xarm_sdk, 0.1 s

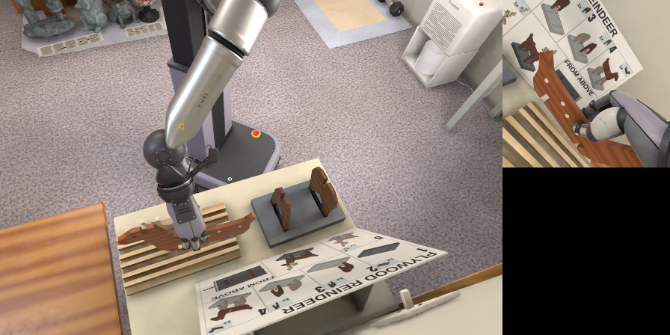R 257 -638 154, 0 -1 -100, 72 -69 0, 5, tips 13 28 105, 18 45 106, 3 45 105, -11 43 103. Base. Camera 427 -809 794, -19 48 -85, 91 42 4
arm.set_servo_cartesian([256.7, -638.3, 153.6, 179.8, 0.6, 46.2])
arm.set_gripper_position(49)
arm.move_thumb(13.4, 27.9, 105.0)
arm.move_index(18.4, 45.4, 105.8)
arm.move_middle(3.3, 45.0, 104.8)
arm.move_ring(-11.0, 42.7, 103.0)
base.move(0.0, 0.0, 0.0)

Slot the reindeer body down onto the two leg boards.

arm.set_servo_cartesian([295.3, -586.7, 190.7, 180.3, 0.7, 48.2])
arm.set_gripper_position(3)
arm.move_thumb(13.6, 41.4, 100.9)
arm.move_index(17.5, 37.8, 102.9)
arm.move_middle(3.5, 43.6, 104.3)
arm.move_ring(-10.6, 39.6, 101.3)
